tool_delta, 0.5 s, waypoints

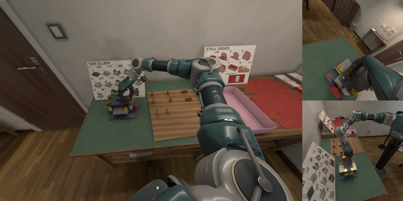R -150 460 455, 0 100 0, -91 0 -42, 20, tips 15 29 124, 24 65 125, 7 64 125, -10 43 56, -22 42 51. Base. Head -30 47. Camera 621, 0 73 68, 100 0 0

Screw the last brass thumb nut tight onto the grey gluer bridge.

R499501503500499500486t501504499i499495499m500499500r500499503l501499502 B500500500
